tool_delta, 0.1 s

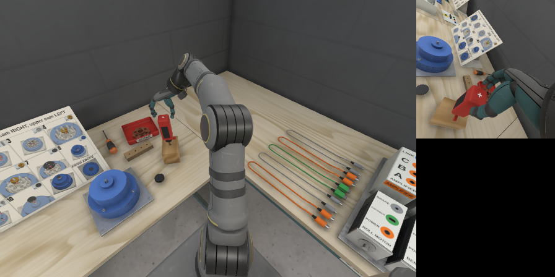R -170 433 555, -5 99 -10, -99 -3 15, 55, tips 13 6 104, 20 74 105, 5 74 105. Base. Camera 670, 0 71 70, 100 0 0

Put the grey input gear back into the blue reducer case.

R520503483501499500491t500508500i500496500m500496500 B500500500
